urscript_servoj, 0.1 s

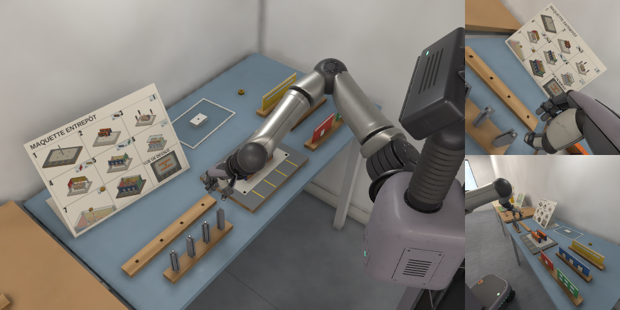R joints 122 56 49 123 -121 -71 105, 489 -187 891, 3 7 -100, 85 -52 -1, 30, tips 12 18 105, 18 61 105, 3 61 106, -11 61 102. Torso joints 714. Base. Camera 310 604 1809, 12 -71 -69, -99 -16 -1
servoj([2.1320, 0.9825, 0.8619, 2.1450, -2.1157, -1.2403, 1.8354])
rq_move(159)
set_thumb([0.012, 0.018, 0.105])
set_index([0.018, 0.061, 0.105])
set_middle([0.003, 0.061, 0.106])
set_ring([-0.011, 0.061, 0.102])
set_torso([0.714])
set_base([0.000, 0.000, 0.0000])

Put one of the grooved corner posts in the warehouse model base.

servoj([2.0406, 0.7179, 0.9088, 2.0146, -2.0505, -1.2747, 1.9380])
set_middle([0.003, 0.061, 0.105])
set_ring([-0.011, 0.060, 0.102])
set_base([0.000, 0.000, 0.0007])
